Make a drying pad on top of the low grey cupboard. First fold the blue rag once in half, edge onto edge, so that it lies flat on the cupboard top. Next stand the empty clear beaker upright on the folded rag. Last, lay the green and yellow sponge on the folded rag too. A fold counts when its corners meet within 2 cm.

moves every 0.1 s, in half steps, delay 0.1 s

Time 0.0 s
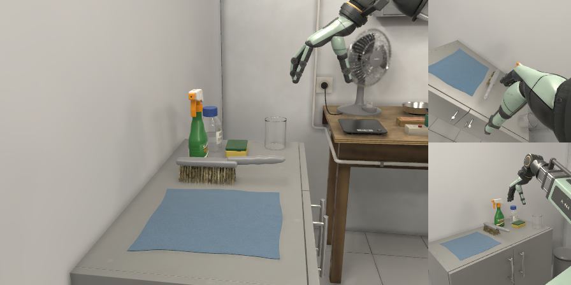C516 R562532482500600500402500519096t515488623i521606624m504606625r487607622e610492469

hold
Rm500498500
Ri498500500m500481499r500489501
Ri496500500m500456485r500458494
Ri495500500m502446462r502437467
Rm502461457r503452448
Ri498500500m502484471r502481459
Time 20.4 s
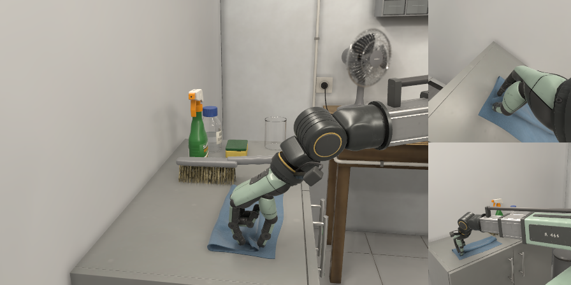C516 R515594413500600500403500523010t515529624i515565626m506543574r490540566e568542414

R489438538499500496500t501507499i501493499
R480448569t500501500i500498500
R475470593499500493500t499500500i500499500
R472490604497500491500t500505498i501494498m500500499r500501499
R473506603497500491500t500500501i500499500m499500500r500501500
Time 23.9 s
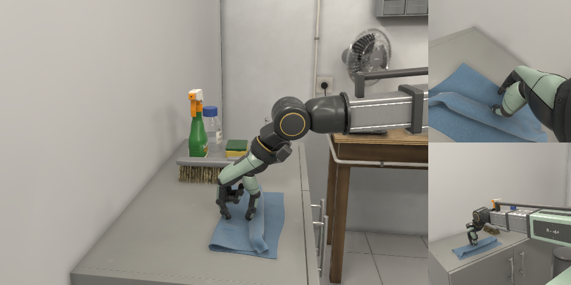C516 R511596441504600499403504522017t515525624i515570625m506543575r490541566e562542437

R507502499t500498500i500505500
R507502499t500495500i500507500
R507502499t500497500
R507502499t500494500i500508500
R507502499t500497500
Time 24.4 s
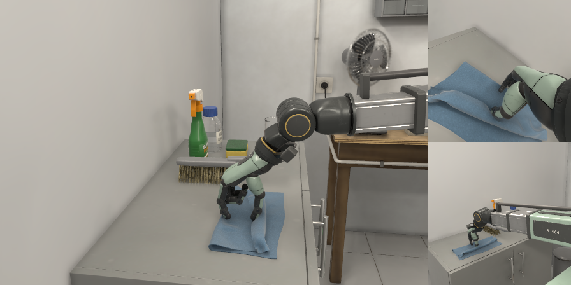C516 R513596441503600499403503523026t515520624i515577625m506543575r490541566e564543437

R507502499t501495500i500508500
R507502499500500500500t500497500
R507502499t500494500i500508500
R506502500t500497500i500504500
R506502500t500495500i500506500
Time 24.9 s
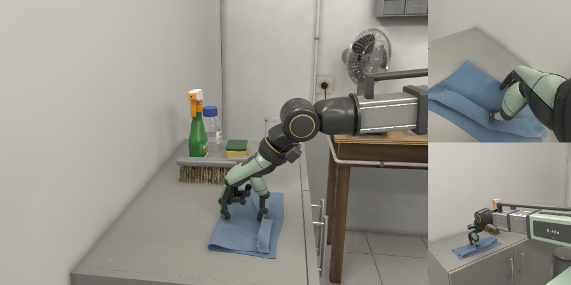C516 R515596440503600499403503523038t515512624i515587625m506543575r490541566e566543436

R507502499t500497500i500503500
R507502499t500494500i500506500
R507502499t500497500i500503500
R507502499t500495500i500505500
R507502499t500497500i500503500
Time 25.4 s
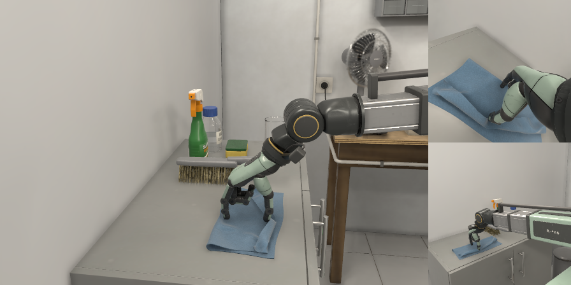C516 R516596440502600499403503522046t515507624i515592625m506543575r490541566e567543436

R507502499t500494500i500505500
R507502499t500492500i500507500
Rt500490500i500510499
R503496500t500503500i500499500
R500476500t500510500i500489501
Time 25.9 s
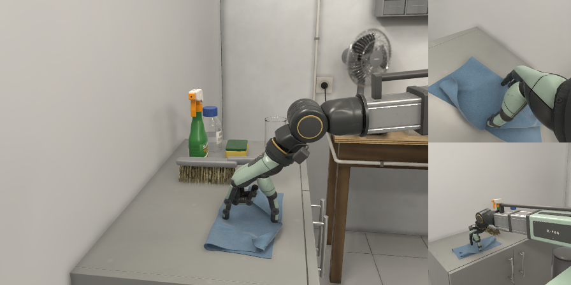C516 R518597440502600499403503522061t515497624i515602625m506543575r490541566e569543436

R498452504t500511500i500485501
R495432515t500509500i500488500
R494428534500500497500t500509500i500490500
R490448559499500496500t500511500i500490500
R485474583499500496500t500510500i500490500
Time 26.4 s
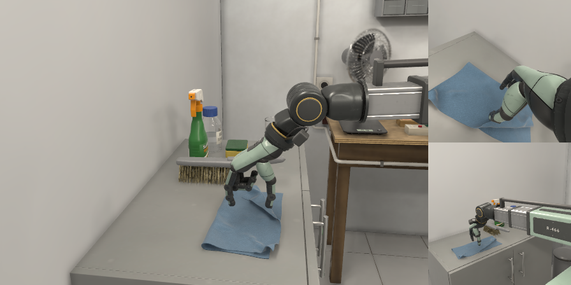C516 R517586443503600499403503522036t515513625i515583626m506543575r490541566e567533440

R485494597499500496500t500509500i500489500
R483502601500500494500t500509500i500489500
R485504592t500509500i500489500
R487504576499500496500t500510500i500494500
R492502549t500504500i500494500
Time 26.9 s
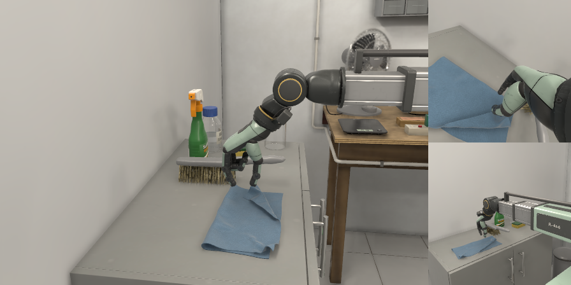C516 R514585460507600498403507522015t515526625i515568626m506543575r490541566e563532453

Rt500502500i500497500
Rt501506498i502491498m500500499
R500500503t500502500i500498500
hold
hold
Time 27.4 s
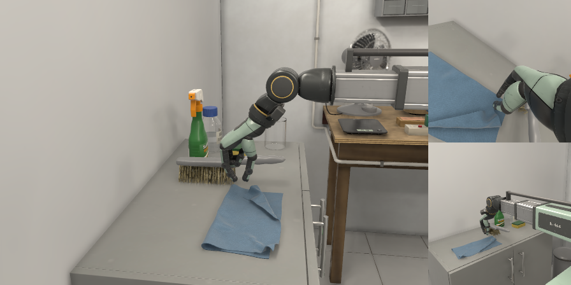C516 R513585466508600498403508522002t515534624i516558625m506543574r490541566e561532459

Rm500500501
R500502500
R497516500500502500500
R496534498500504500500
R494550497500506500500
R494554497500506500500
R496546498500506500500
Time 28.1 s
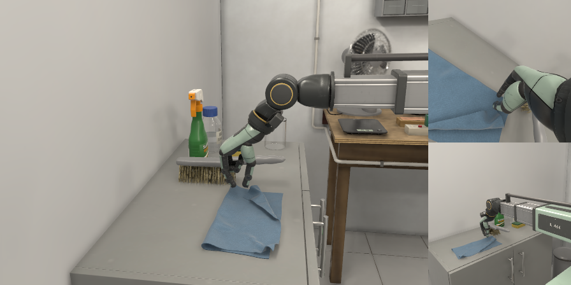C516 R513590466508600498403508524005t515533625i515561626m506543575r490541566e561536458

R499534499
R501518499501502501500t500498500i500503500
R504508499t500500499i500501500
R507502499501500501500t500497500i500504500
R509502497500500503500t500499500i500502500
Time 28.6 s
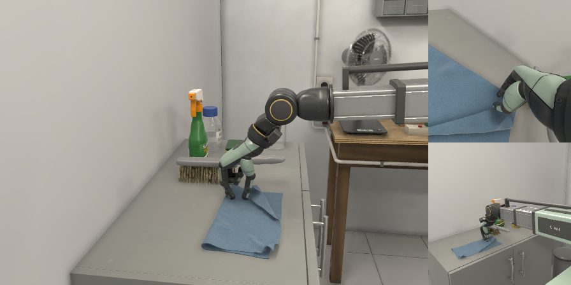C516 R513596466507600498404507527006t515532624i515562626m506543575r490541566e561542457

R509502497t500496500i499505499
R509502497500500503500t500499500i499503500
R509502497t500496500i499506500
R509500497501500501500
R510502499t500494500i500508500
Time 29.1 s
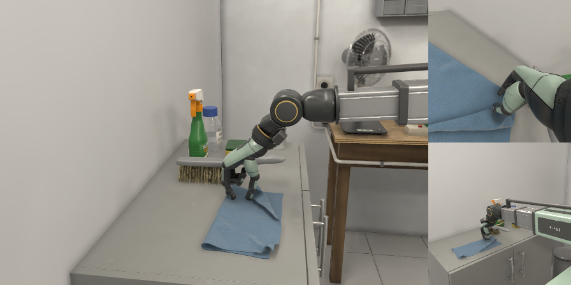C516 R514596465505600499404505527013t515528624i515567625m506543575r490541566e564542456

R507502499t500498500i500505500
R507500499500500500500t500496500i500507500
R507500499
R509500497500500503500t501494500i500508500
R509502497t501497500i500505500
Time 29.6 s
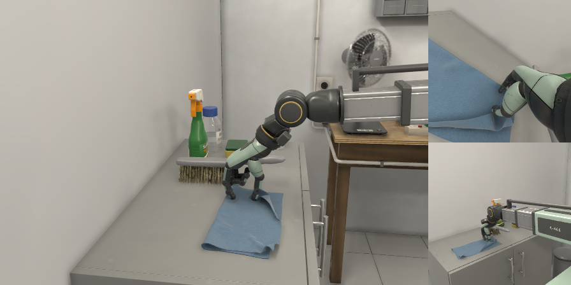C516 R516596465504600499404504527022t515522624i515575625m506543575r490541566e566542456

R507502499t500495500i500507500
R507500499
R507500499t500493500i500507500
R507500499t500496500i500504501
R507500499t500495500i500506500
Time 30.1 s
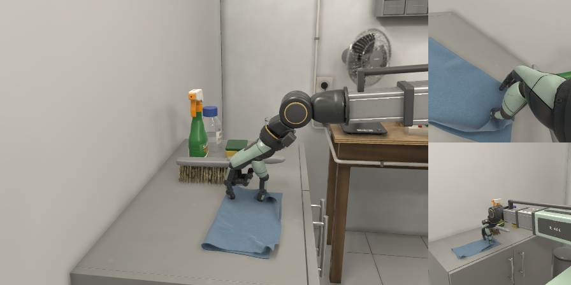C516 R518596464503600499404503527034t515515624i515584625m506543575r490541566e568543455

R507502499i500503500
R507502499t500495500i500506500
R507502499500500500500t500497500i500503500
R507502499t500494500i500505500
R507502499t500496500
